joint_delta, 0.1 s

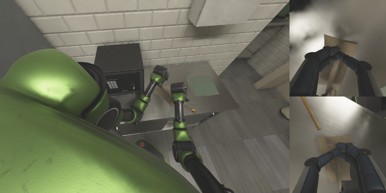R joints -38 22 91 -32 -88 -131, 549 69 967, 0 0 -100, -96 29 0, 0, tips 0 -1 140, 12 5 144, -12 4 144. L joints 4 15 102 5 -77 169, 608 256 966, 0 5 -100, 99 -12 -1, 0, tips 0 3 140, 12 -4 144, -12 -5 144. Torso joints 680. Camera 88 43 1670, 41 31 -86, 61 -80 0

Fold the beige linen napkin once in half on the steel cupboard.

R481463508492514530500t500517490i500481490m500484490 L509455512500533498500t500481488i500517491m500518491
